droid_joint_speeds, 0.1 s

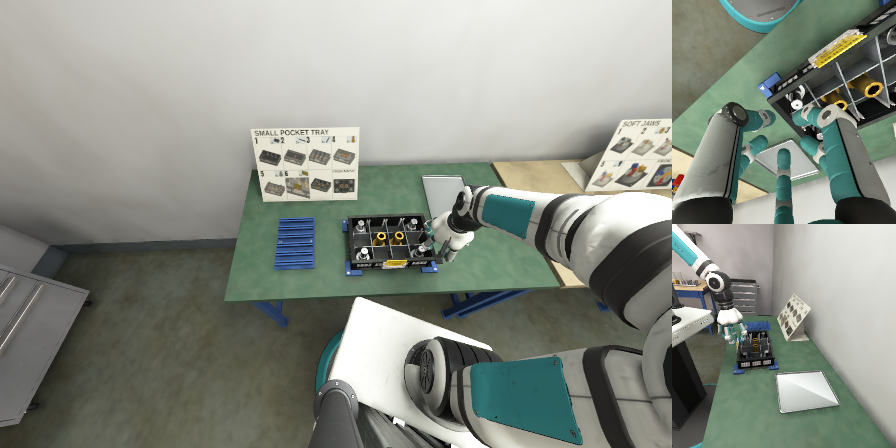R joints -6 -7 141 -5 36 -14, 416 27 187, 17 -3 -98, 91 40 15, 44, tips 0 -30 146, 29 -9 147, 17 24 146, -18 24 146, -28 -9 147. Torso joints 717. Base. Camera 5 212 799, 50 19 -85, 35 -94 0

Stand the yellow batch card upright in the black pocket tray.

[0.54, 0.13, -0.07, 0.08, -0.46, -0.60, 0.72, 0.000, 0.000, 0.000, 0.000, 0.000, 0.000, 0.000, 0.000, 0.000, 0.000, 0.000, 0.000, 0.000, 0.000, 0.000, 0.000, 0.000, 0.000, 0.00]
